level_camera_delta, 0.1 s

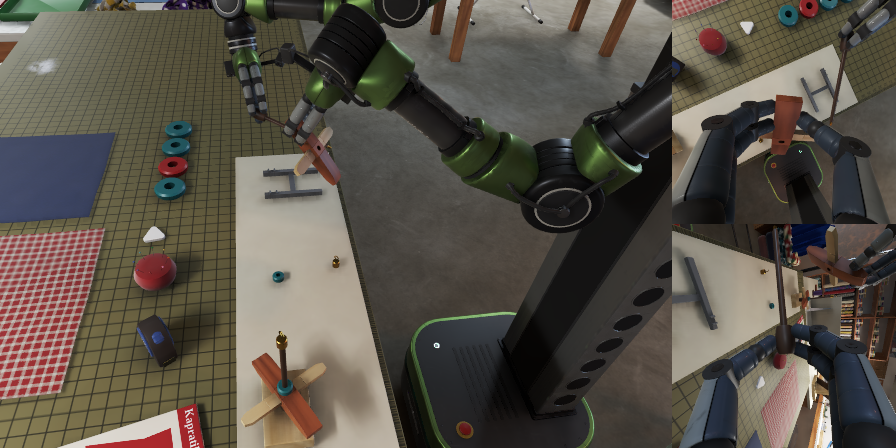R -138 519 853, 26 42 -87, 3 -90 -43, 14, tips 0 -15 144, 12 16 146, -12 15 147. L -41 444 687, -41 88 23, 37 -7 92, 20, tips 0 21 145, 12 -16 146, -12 -16 145. Base. Camera 712, 3 70 72, 100 -4 0

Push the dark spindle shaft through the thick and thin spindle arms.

R492485510486520491486t500515493i500488495m500485494 L503480518505518509485t500479492i500519492m500518492 B500500500
